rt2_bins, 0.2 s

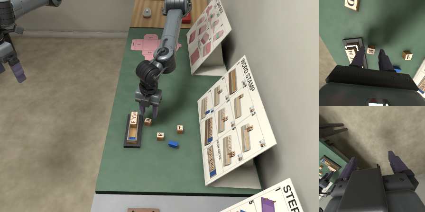R 525 -100 1021, 0 0 -100, 0 -100 0, 94. L 306 328 821, 0 0 -100, -16 99 0, 42. Base. Camera 897 660 1552, -63 -30 -71, -45 89 1

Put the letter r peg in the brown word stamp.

0 128 128 128 128 128 128 0 130 127 126 128 128 128 152 128 128 128
